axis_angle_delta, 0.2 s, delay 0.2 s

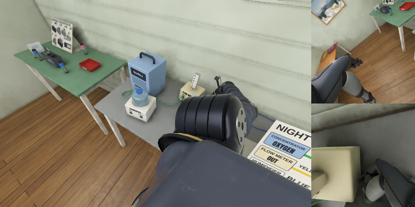R 140 -718 50, 72 50 -48, -28 -42 -86, 0, tips 21 44 80, 17 48 125, 6 44 74, -10 40 66, -22 39 59. L 427 219 469, 0 0 -100, -100 0 0, 96, tips 15 12 123, 21 -106 124, 4 -106 125, -13 -107 122, -28 -104 102. Base. Head -58 50. Camera 88 -65 738, 34 -55 -76, -85 -53 0

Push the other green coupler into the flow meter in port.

right position: 1.8 -0.1 0.2; rotation: -0.40 -0.91 -0.11 0.8; thumb: 0.0 0.0 0.0; index: 0.1 -0.3 -0.1; middle: 0.0 0.0 0.0; ring: 0.0 0.0 0.0; little: 0.0 0.0 0.0
left position: 0.3 0.0 -0.1; rotation: 0.18 0.98 0.02 0.1
base: 0.0 0.0 0.0
head: 0.1 0.0
